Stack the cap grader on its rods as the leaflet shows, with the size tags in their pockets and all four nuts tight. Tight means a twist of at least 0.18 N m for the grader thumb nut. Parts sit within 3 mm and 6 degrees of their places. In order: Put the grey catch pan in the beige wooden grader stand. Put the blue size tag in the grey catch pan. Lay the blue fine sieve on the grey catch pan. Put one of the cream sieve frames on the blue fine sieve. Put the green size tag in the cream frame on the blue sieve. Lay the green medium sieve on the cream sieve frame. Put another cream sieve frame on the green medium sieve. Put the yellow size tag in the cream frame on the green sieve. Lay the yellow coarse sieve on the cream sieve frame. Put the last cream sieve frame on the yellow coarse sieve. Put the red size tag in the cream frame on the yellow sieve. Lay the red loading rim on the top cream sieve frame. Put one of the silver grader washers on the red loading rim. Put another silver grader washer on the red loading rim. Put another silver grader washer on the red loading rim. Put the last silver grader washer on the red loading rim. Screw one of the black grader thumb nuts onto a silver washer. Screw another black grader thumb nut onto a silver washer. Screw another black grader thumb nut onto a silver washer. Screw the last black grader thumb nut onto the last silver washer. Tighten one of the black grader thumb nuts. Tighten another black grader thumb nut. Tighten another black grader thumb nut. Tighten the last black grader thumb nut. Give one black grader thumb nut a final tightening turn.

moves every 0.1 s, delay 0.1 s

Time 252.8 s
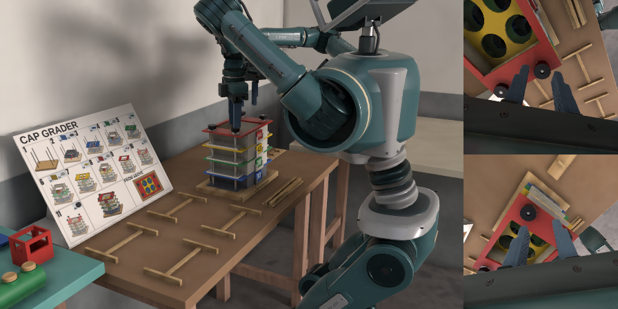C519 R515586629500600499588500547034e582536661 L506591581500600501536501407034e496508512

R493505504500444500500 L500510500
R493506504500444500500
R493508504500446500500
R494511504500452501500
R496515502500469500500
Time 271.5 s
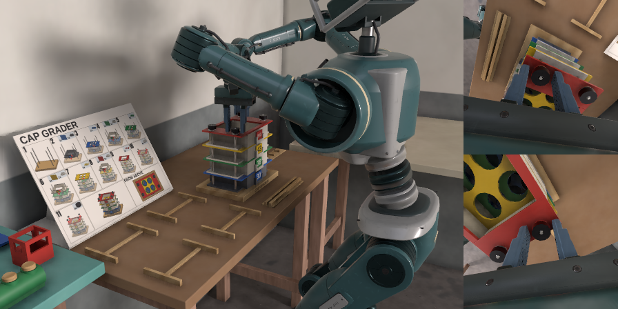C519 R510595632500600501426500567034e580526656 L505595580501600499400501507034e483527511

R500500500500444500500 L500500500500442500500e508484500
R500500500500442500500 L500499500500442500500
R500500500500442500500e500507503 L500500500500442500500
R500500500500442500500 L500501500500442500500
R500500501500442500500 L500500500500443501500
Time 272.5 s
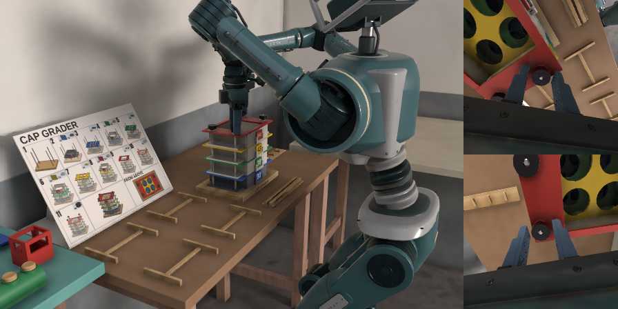C519 R510595631499600500467500406034e580534659 L506595581500600501534501406034e493512513

R500500500500442500500e500505502 L499500500500466500500
R500500500500442500500 L500500500500491500500
R500500500500443500500 L500500500500521500500
R500501500500443500500 L500500500500545500500
R500500500500442500500e500504501 L500500500500556500500
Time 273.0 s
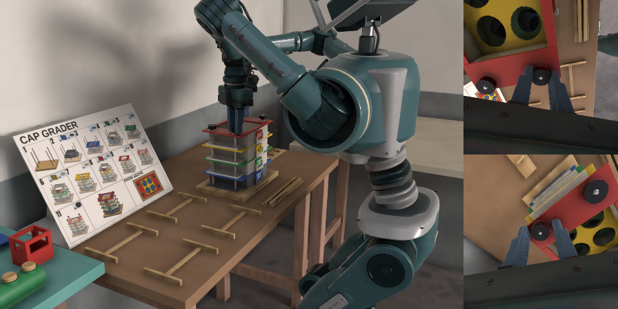C519 R510595631500600500572500431034e579539661 L506595581500600501542501409023e494511513

R500500500500442500500 L500500500500558500491
R500500500500442500500 L500500500500558500500
R501500500500442500500 L500500500500558500500e489515498
R500500500500442500500 L500500500500557500500
R500500500500442500500e498503500 L500500500500557500500
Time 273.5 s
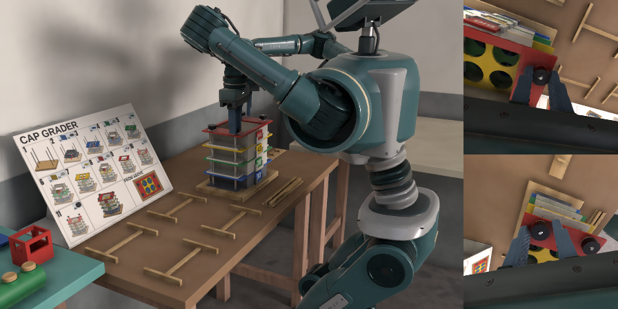C519 R511595631500600500598500518034e579541661 L506595581500600500452500412023e489518511

R500500500500443500500 L500500500500558500500
R500499499500442500500 L500500500500558500500
R500500500500442500500 L500500500500558500500
R500500500500446500484e499502500 L500500500500558500500e494511500
R500500500500466500500 L500500500500558500500
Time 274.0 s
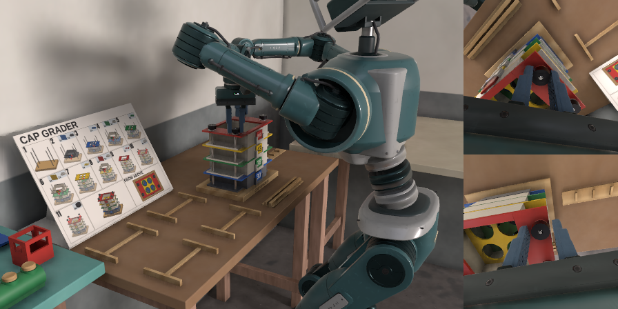C519 R511595632500600500525500597029e579544662 L505595580500600500400500508023e483527510

R500500500500490500500 L500500500500558500500
R500500500500520500500 L500500500500557500500
R500500500500543500500 L499500500500557500500
R500500500500554500491 L499500500500558500500e497509500
R500500500500556500500 L499500500500558501500
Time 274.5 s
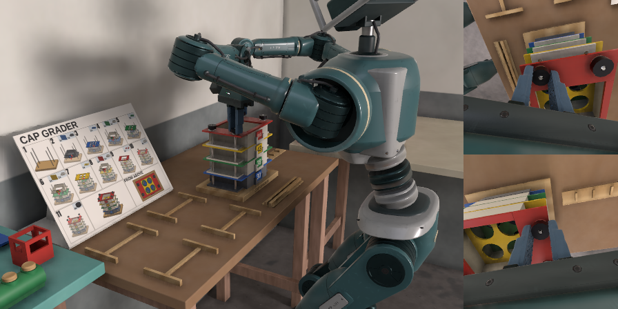C519 R511595631500600500552500586023e579543662 L504595581500600500447500585023e481533510

R500500500500557500500e500493498 L499500500500558501500
R500500500500557500500 L499500500500558500500
R501500501500556500500 L499500500500558500500
R501500501500556500500 L499500501500559500500
R501501501500556500500e501493499 L499500501500559501500e498507501
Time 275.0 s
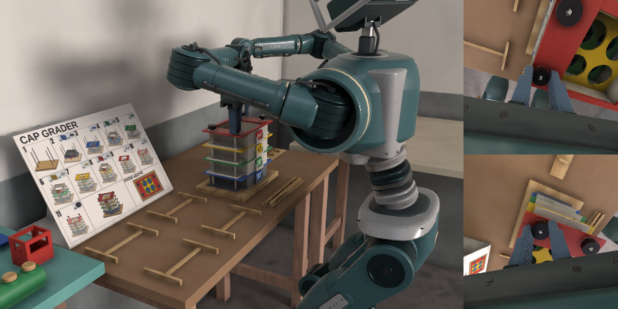C519 R510595631500600500600500501023e579541661 L504595582500600500546500589023e479538511

R501501501500556500500 L499500501500559501500
R501501500500556500500 L499500500500559500500
R501501500500553500500 L499500500500556500500
R502501500500534500500 L500500500500537500500
L500500500500515501490
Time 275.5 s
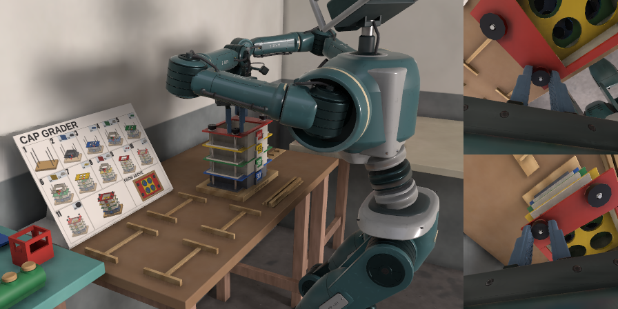C519 R510595630499600500556501417023e579538661 L505595582500600501600500506025e478543511

L499500500500503501490
L499500500500501500490
R502501500500500499500
hold
hold
R502501500499522499500e501496499 L499500499500500500514
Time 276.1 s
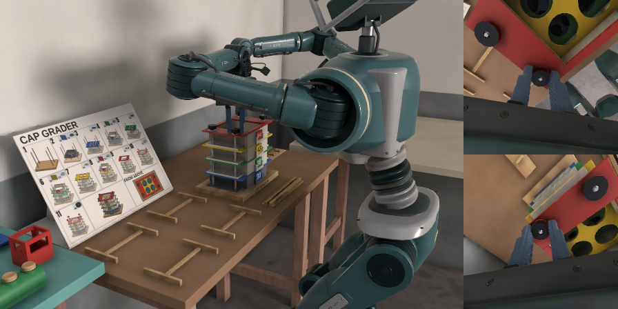C519 R510595630499600500554501416023e579538661 L505595582500600501600500503025e478544511

R502501500499544499500 L499500499500496501509e501495499
R502501500500555499500 L501500500500479500500e502493501
R502500500500556499500 L502500501500460500500
R502501500500556500500 L501500500500449500500
R502501500500556500500e500492497 L500500499500447500500
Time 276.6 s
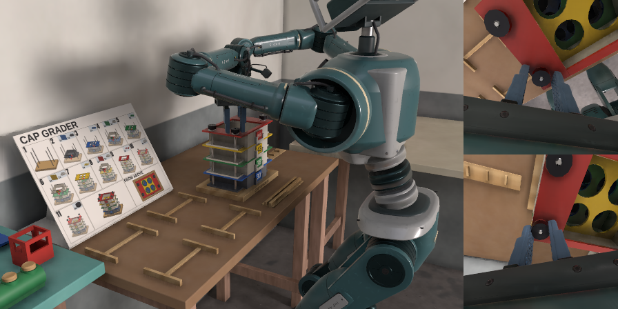C519 R509595631499600500486500401023e579535660 L505595582499600501595501532034e478542511

R502501500499556499500 L500500500500447500500
R501501499499556499500 L500500500500447500500e502490498
R501501499499556500500 L501500500500446500500
R501501499500556500500 L501500500500447500500
R501501499500556500500e500491496 L500500500500447500500
